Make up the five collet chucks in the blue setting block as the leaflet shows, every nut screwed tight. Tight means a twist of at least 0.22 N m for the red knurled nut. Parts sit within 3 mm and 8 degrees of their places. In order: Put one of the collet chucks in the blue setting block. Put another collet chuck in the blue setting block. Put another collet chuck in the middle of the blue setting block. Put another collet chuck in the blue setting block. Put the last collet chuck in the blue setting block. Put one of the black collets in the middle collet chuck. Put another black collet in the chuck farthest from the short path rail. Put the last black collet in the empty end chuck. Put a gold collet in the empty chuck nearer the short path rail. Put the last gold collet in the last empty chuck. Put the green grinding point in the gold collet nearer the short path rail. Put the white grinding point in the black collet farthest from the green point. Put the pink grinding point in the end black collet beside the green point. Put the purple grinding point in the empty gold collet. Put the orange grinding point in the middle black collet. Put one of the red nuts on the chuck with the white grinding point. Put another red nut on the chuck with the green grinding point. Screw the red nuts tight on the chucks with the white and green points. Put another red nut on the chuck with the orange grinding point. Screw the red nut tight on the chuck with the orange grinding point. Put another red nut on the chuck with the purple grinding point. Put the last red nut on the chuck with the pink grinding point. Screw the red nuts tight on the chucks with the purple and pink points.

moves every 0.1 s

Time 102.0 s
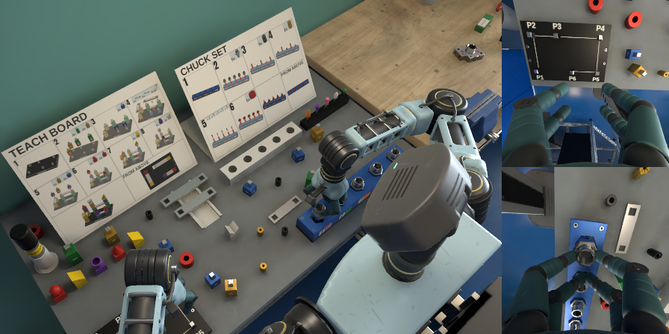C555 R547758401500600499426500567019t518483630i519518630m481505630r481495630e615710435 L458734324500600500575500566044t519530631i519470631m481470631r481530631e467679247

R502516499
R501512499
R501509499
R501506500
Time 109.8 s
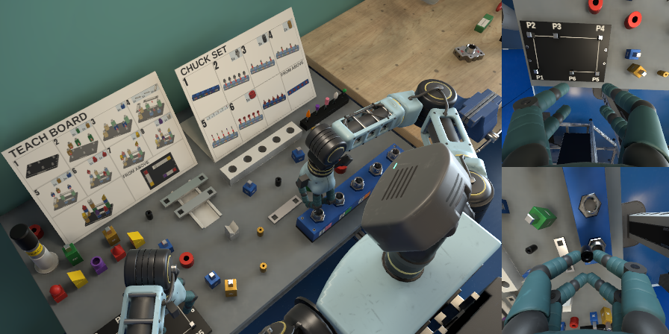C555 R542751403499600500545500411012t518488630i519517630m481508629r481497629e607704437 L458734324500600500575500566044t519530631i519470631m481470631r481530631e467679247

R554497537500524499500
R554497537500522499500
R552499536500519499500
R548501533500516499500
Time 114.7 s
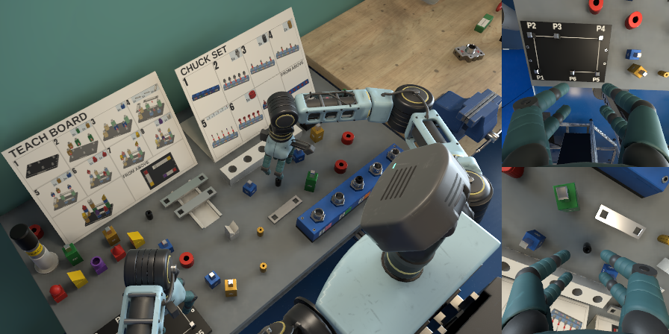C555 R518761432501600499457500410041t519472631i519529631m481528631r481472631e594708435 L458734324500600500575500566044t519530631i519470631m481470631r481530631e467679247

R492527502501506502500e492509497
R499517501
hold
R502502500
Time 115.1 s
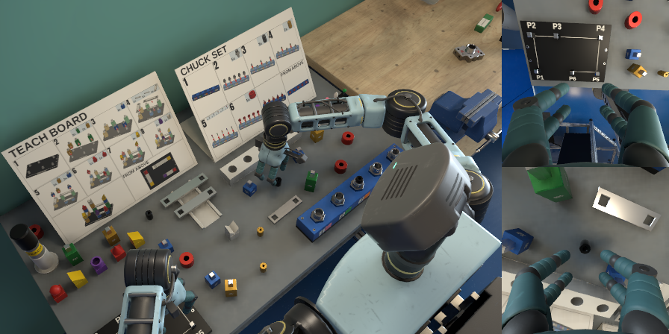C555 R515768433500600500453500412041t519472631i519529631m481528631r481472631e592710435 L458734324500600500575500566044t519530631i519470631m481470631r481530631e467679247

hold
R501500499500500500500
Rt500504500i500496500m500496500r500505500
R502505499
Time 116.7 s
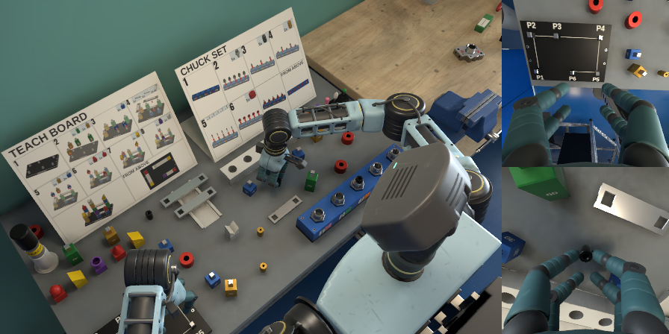C555 R516774433500600500453500412017t519484631i519517631m481515631r481491631e592712434 L458734324500600500575500566044t519530631i519470631m481470631r481530631e467679247

Rr500505500
Rt500502499i500497499m500497499r500502499
Rt500507498i500490497m500490497r500507496
Rt500510496i500484494m500485494r500512493
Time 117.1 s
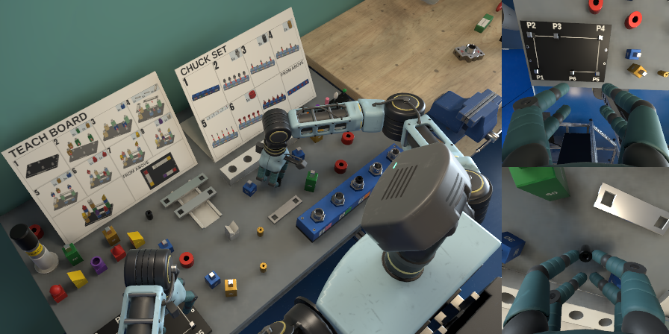C555 R516774433500600500453500412014t519486630i519516630m481512629r481496629e592712434 L458734324500600500575500566044t519530631i519470631m481470631r481530631e467679247

Rt500510496i500484494m500486494r500512493
hold
Rm500490496
hold
R501498500
R501489500
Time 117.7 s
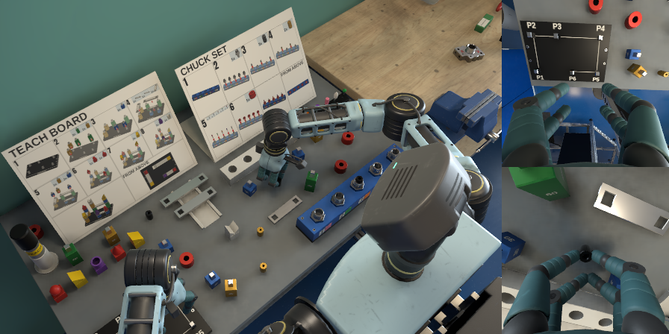C555 R516774433500600500453500412013t519486630i519515630m481509629r481498628e592712434 L458734324500600500575500566044t519530631i519470631m481470631r481530631e467679247

R502478500
R507463501
R514453502
R528452505
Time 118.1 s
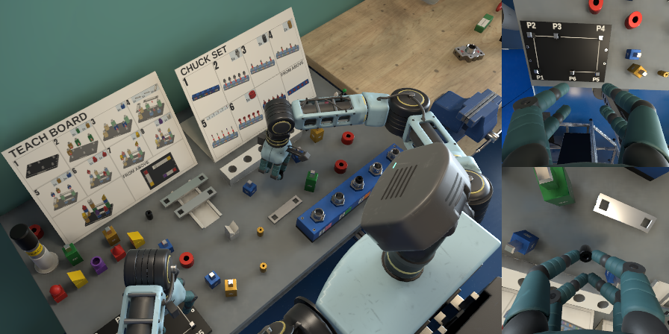C555 R518763433500600500453500412013t519486630i519515630m481509629r481498628e595708435 L458734324500600500575500566044t519530631i519470631m481470631r481530631e467679247

R541459507
R554473510e550485504
R561486512 Le499501501
R565494513
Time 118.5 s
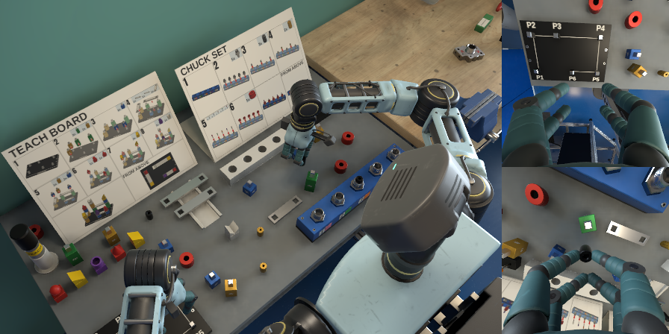C555 R534752436499600501453500412013t519486630i519515630m481509629r481498628e611703437 L458734323500600500575500566044t519530631i519470631m481470631r481530631e467680247

R566496513
R566498512
R566498512
R565498512
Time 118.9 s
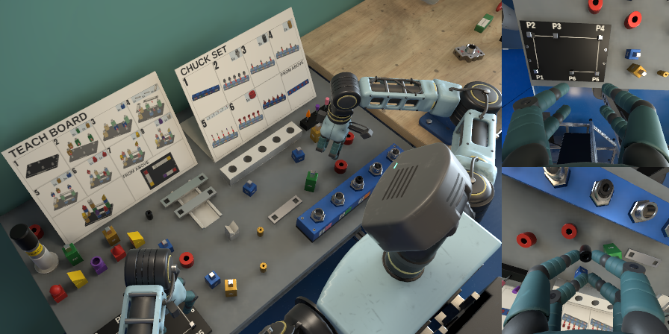C555 R557751441499600500453500412013t519486630i519515630m481509629r481498628e634701431 L459734324500600500575500566044t519530631i519470631m481470631r481530631e467679247

R565497512
R566497512
R565498512
R563500512
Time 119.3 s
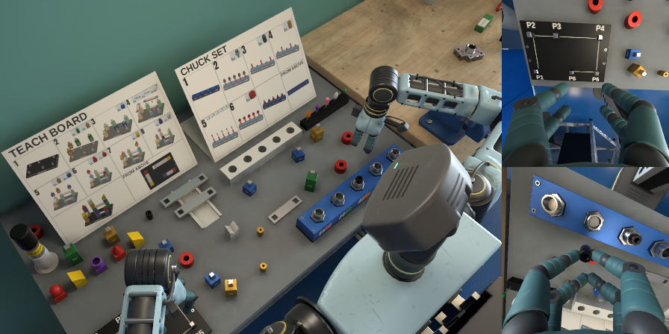C555 R580750445499600500453500412013t519486630i519515630m481509629r481498628e652698418 L459734324500600500575500566044t519530631i519470631m481470631r481530631e467679247

R558502510
R545506507
R530509505
R515508503
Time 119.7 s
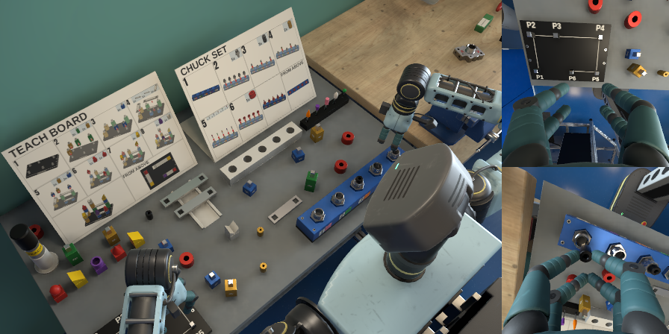C555 R597752448499600500453499412013t519486630i519515630m481509629r481498628e662695407 L459734324500600500575500566044t519530631i519470631m481470631r481530631e466679248

R506504501
hold
hold
hold
hold
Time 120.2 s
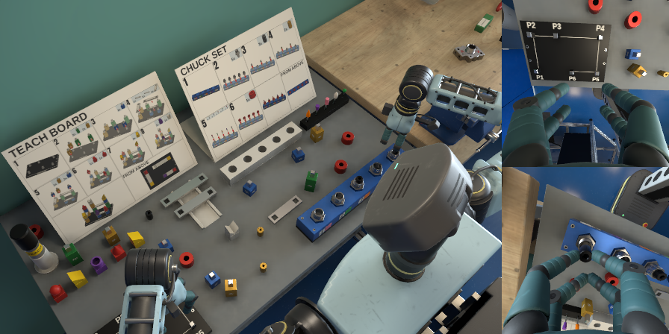C555 R598753448500600500453500412013t519486630i519515630m481509629r481498628e662695406 L459734324500600500575500566044t519530631i519470631m481470631r481530631e466679248

hold
hold
R500499498
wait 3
R501502500
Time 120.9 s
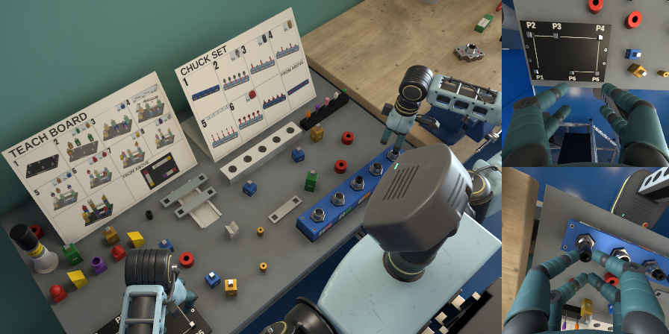C555 R598753448500600500453500412013t519486630i519515630m481509629r481498628e662695406 L459734324500600500575500566044t519530631i519470631m481470631r481530631e466679248

R501505500
R501509500
R501512499
R501512499
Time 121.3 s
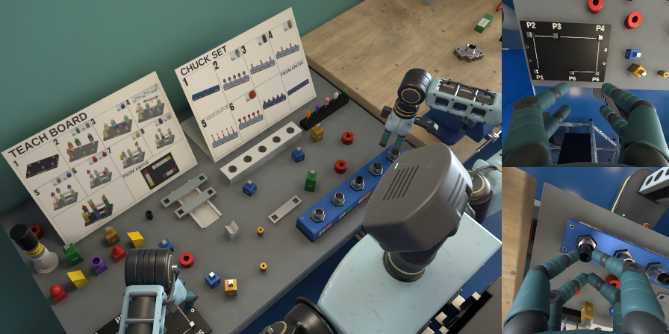C555 R598757448500600500453500412013t519486630i519515630m481509629r481498628e662695407 L459734324500600500575500566044t519530631i519470631m481470631r481530631e466679248

R501510499
R500507499
R500504499
R501502499
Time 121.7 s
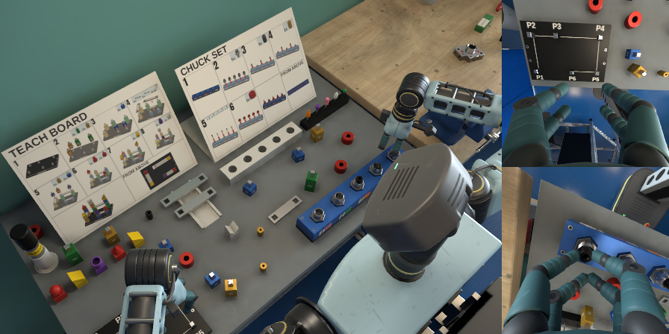C555 R598760448500600500453500412013t519486630i519515630m481509629r481498628e662695407 L459734324500600500575500566044t519530631i519470631m481470631r481530631e466679247

hold
hold
hold
Rt500504499i500492497m500495498r500505498 Lt500497499i500504499m500504499r500496499
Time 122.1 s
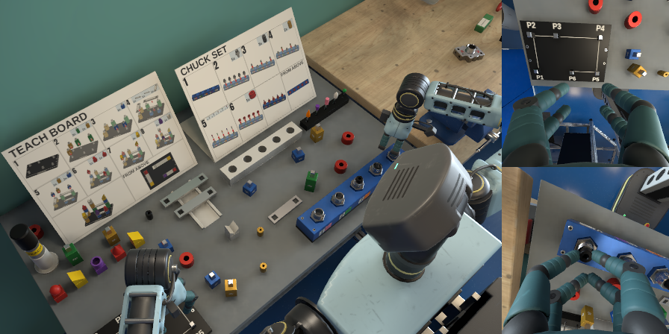C555 R598760448500600500453500412013t519486630i519515630m481509629r481498628e662695407 L459734324500600500575500566044t519530631i519470631m481470631r481530631e466679248

Rt500501500i500501500m500499500r500499500 Lt500491498i500514497m500514497r500486497
Rt500498500i500502500m500502500r500498500 Lt500496499i500506499m500506499r500494499
Rt500496500i500504500m500504500r500496500 Lt500501501i500498501m500498501r500502501
Rt500489500i500510500m500511501r500484501 Lt500504501
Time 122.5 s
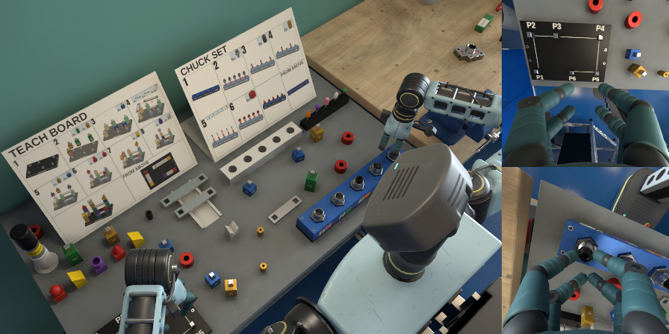C555 R598760448500600500453500412019t519483630i519518631m481512629r481495629e662695407 L459734324500600500575500566035t519526631i519476630m481476630r481524630e466679248

Rt500483500i500516500m500517501r500477502 Li500495501m500495501r500505501
Rt500489501i500511501m500515502r500479502
Ri500505500m500511501r500486501
Ri500501500
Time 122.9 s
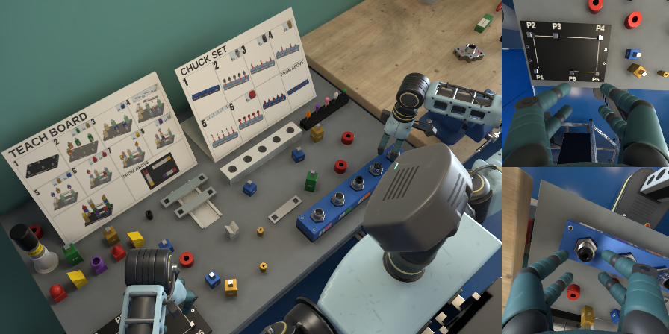C555 R598760448500600500453500412044t519470631i519530631m481528631r481473631e662695407 L459734324500600500575500566040t519528631i519472631m481472631r481528631e466679248

Rr500496500
Le497508500
Le493520499
Le491527500
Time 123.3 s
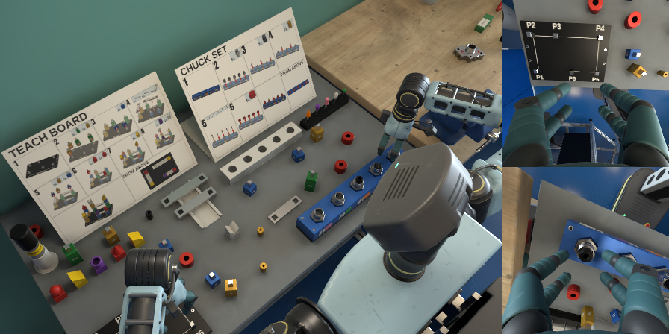C555 R599760448500600500453500412044t519470631i519530631m481529631r481470631e662695407 L459734324500600500575500566040t519528631i519472631m481472631r481528631e466682247

Le491527501
Le493522501
L501500499e494518502
Le495515502
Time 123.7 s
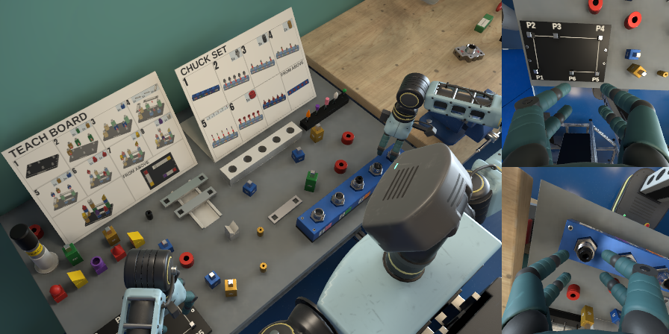C555 R598760448500600500453500412044t519470631i519530631m481529631r481470631e662695407 L459734324500600500575500566040t519528631i519472631m481472631r481528631e463690248

Le495514502
hold
Re500500501 Le497511502
R500495499 L500496502
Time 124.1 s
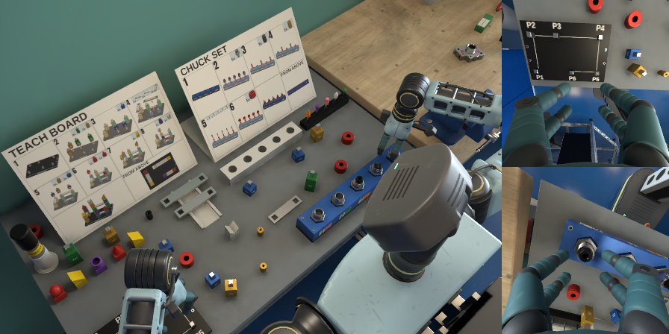C555 R598760448500600500453500412044t519470631i519530631m481529631r481470631e662695407 L459734324500600500575500566040t519528631i519472631m481472631r481528631e462694249

R500488499 L498488507
R503477500501505500500 L494488519
R510467502500515500500 L488498536e475506538
R518460505500528500500e507501489 L484511550e471507549
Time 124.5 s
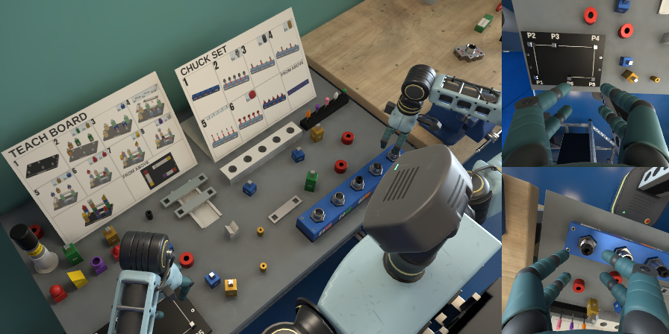C555 R600751449500600500443500418044t519470631i519530631m481529631r481470631e663694405 L456731332500600500575500566040t519528631i519472631m481472631r481528631e456697256

R526458508500539500500 L481521557e472508553
R531460509500544500500 L481526558e478511554
R533463510500542500500 L482528558e483512552
R530471508499533500500 L482529558e487510553
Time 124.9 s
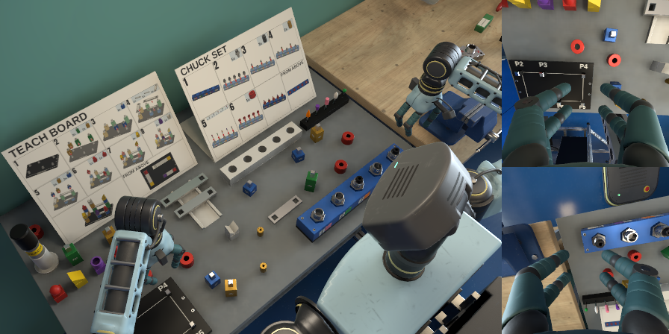C555 R611737452500600501411500455044t519470631i519530631m481529631r481470631e666695401 L449740353501600499575500566040t519528631i519472631m481472631r481528631e448700276

R523482506499523500500e503500494 L482529558e492509553
R515491504500513499500 L481529558502499501500e496509553
R508496502500506499500 L481529558e500509554
L480530557
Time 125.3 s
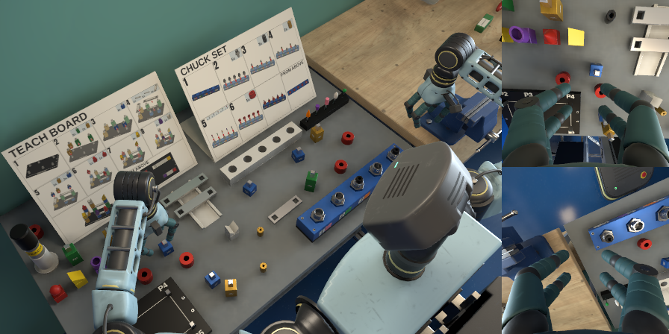C555 R616734454500600500405500470044t519470631i519530631m481529631r481470631e667694399 L443751374501600499574500567040t519528631i519472631m481472631r481528631e446703296

L481529557
L481530556
L483532552
L486532542
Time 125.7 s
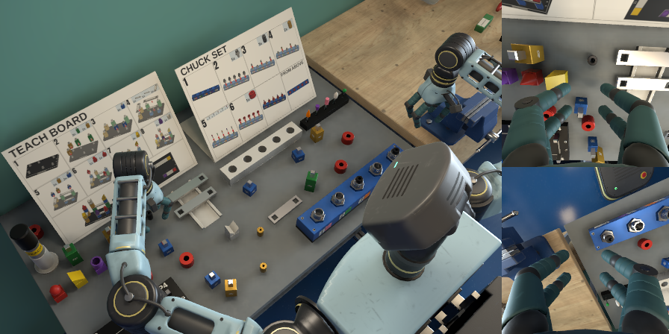C555 R616734454500600500405501470044t519470631i519530631m481529631r481470631e667694399 L436762394502600499574500567040t519528631i519472631m481472631r481528631e450706317

L490529527
L495521514
L497512504
hold
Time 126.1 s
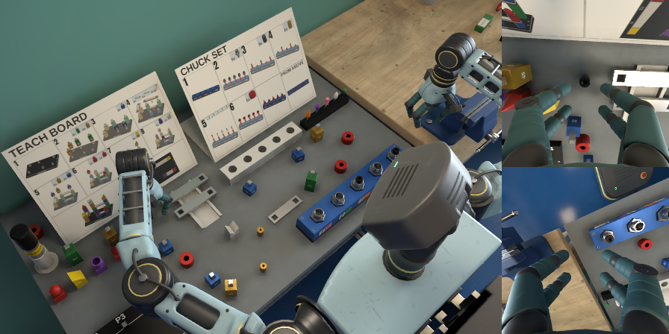C555 R616734454500600500405500470044t519470631i519530631m481529631r481470631e667694399 L435768400501600500574500567040t519528631i519472631m481472631r481528631e455709326

hold
L500500499
hold
L500503499t500495500i500505500m500505500r500495500
L501508498
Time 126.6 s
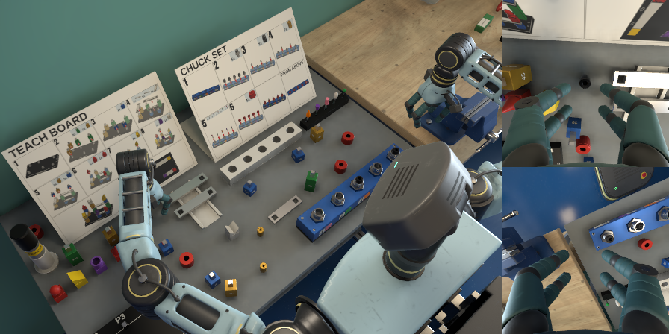C555 R616734454500600500405500470044t519470631i519530631m481529631r481470631e667694399 L434769400500600500574500567038t519527631i519473631m481473631r481527631e455709326

L501513498500501500500m500505500
L501515498t500495500i500505500m500505500r500495500
L500512498t500495500i500505500m500505500r500495500
L500507498i500505500m500505500r500495500
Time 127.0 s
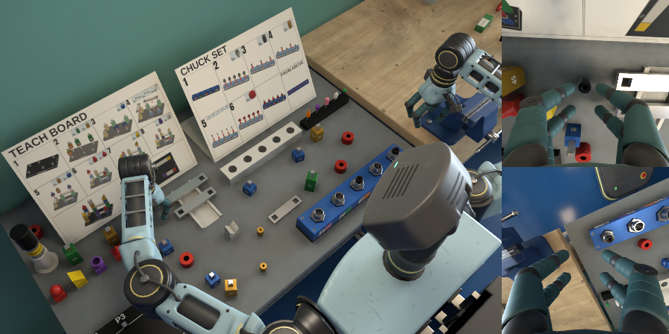C555 R616734454500600500405500470044t519470631i519530631m481529631r481470631e667694399 L435774400500600500575500566026t519521631i519479631m481479631r481521631e455711326

Lt500495500i500505500m500505500r500495500
Lt500496500i500505500m500505500r500495500
Lt500495500i500505500m500505500r500495500
Lt500495500i500505500m500505500r500495500
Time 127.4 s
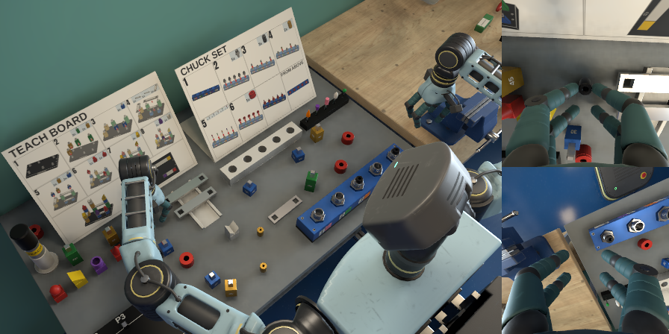C555 R616734454500600500405500470044t519470631i519530631m481529631r481470631e667694399 L435774400500600500575500566016t519516631i519484631m481485631r481516631e455712326

Lt500501500i500499500m500505500r500495500
Lt500501500m500505500r500495500
Li500500499m500505500r500495500
Lm500505500r500495500
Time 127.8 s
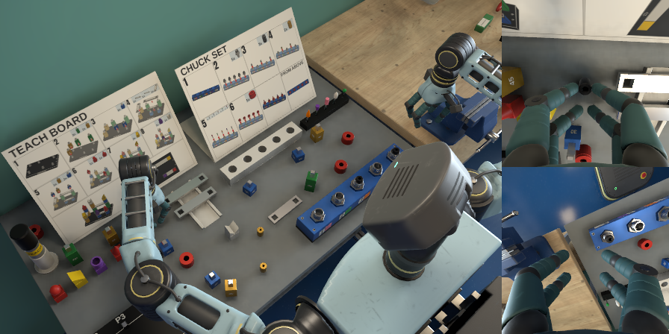C555 R616734454500600500405500470044t519470631i519530631m481529631r481470631e667694399 L435774400500600500575500566017t519516631i519483631m481490631r481510631e455712326

Lm500505500r500495500
Lm500505500r500495500
Lt500495498i500506498m500505497r500495497
Lt500491497i500513496m500511494r500489494
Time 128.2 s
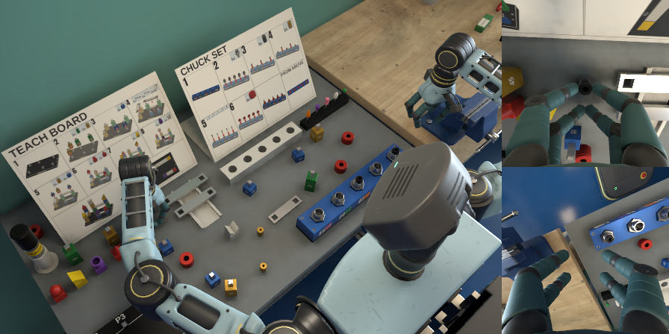C555 R616734454500600500405500470044t519470631i519530631m481529631r481470631e667694399 L435774400500600500575500566016t519516631i519484631m481493631r481507631e455712326

Lt500488495i500517493m500515491r500485491
Lt500490496
Lm500514493r500486493
hold
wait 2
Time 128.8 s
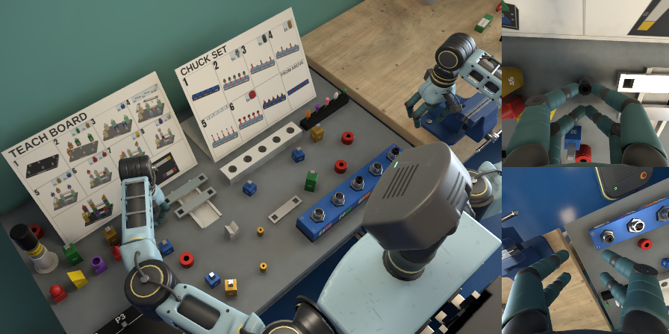C555 R616734454500600500405500470044t519470631i519530631m481529631r481470631e667694399 L435774400500600500575500566012t519514630i519485630m481495630r481506630e455712326

L499499498
hold
hold
hold
L500489498
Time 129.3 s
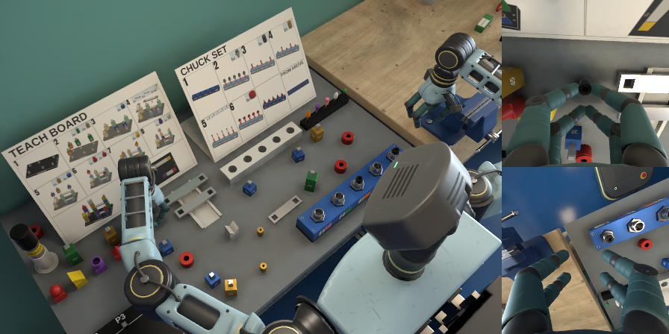C555 R616734454500600500405500470044t519470631i519530631m481529631r481470631e667694399 L434774400500600500575500566012t519514630i519485630m481495630r481506630e455712326

L501477498
L507460498
L515451498
L530451497
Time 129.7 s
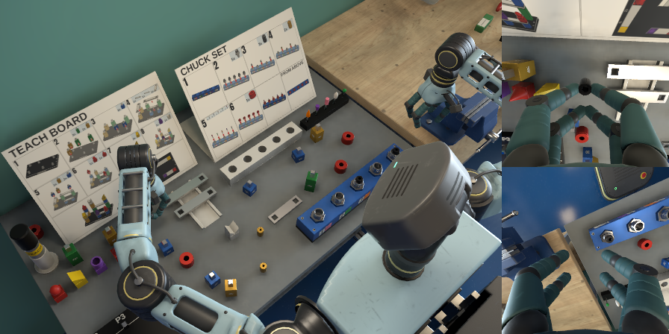C555 R616734454500600500405500470044t519470631i519530631m481529631r481470631e667694399 L437760400500600501575500566012t519514630i519485630m481495630r481506630e454707324

L545460497
L557475496
L564487496
L567495496
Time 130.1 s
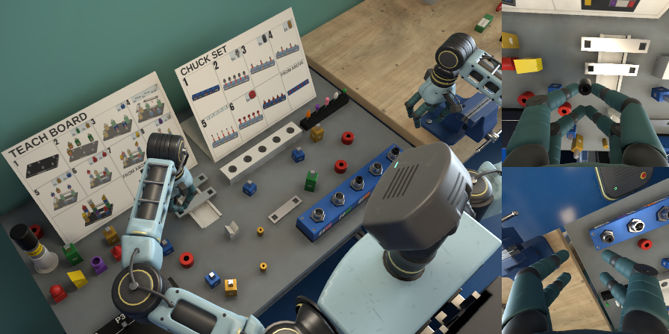C555 R616734454500600500405500470044t519470631i519530631m481529631r481470631e667695399 L457752399499600501575500566012t519514630i519485630m481495630r481506630e452704322

L568498495
L569499495
L569499495
L569498496
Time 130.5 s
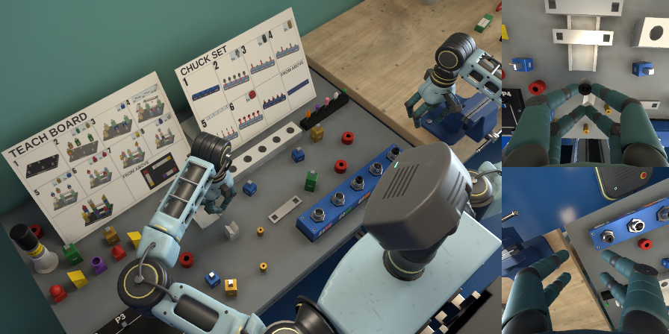C555 R616734454500600500405500470044t519470631i519530631m481529631r481470631e667694399 L482751397499600501575500566012t519514630i519485630m481495630r481506630e454705325

L569498496
L569498496
L569499496
L569498495
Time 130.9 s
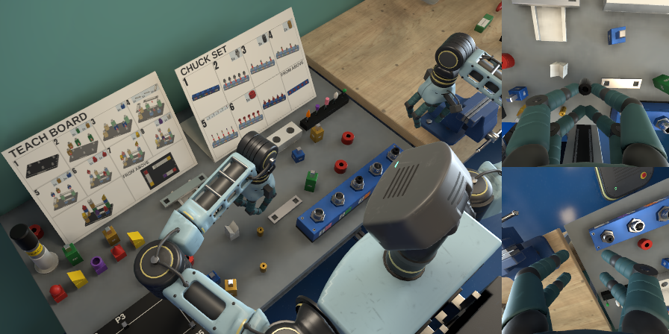C555 R616734454500600500405500470044t519470631i519530631m481529631r481470631e667694399 L506751396499600500575500566012t519514630i519485630m481495630r481506630e460706334

L568498495
L568498495
L567498496
L565500496
